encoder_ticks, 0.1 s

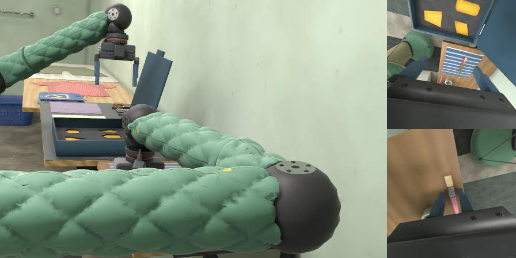R joints 97 27 -91 126 -84 88 15, 535 68 28, 1 -1 -100, -99 11 -1, 31. L joints 93 78 -61 109 112 -114 -56, 597 536 252, -2 -21 -98, 100 -9 0, 110. Torso joints 479. Camera 215 -846 476, 43 87 -24, 90 -41 11
3150,2352,1018,3479,1087,3046,2220,31,3110,2932,1350,3283,3326,750,1409,110,479

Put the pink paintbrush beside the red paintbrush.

3143,2355,1015,3480,1081,3040,2219,34,3110,2932,1350,3283,3326,750,1409,110,479
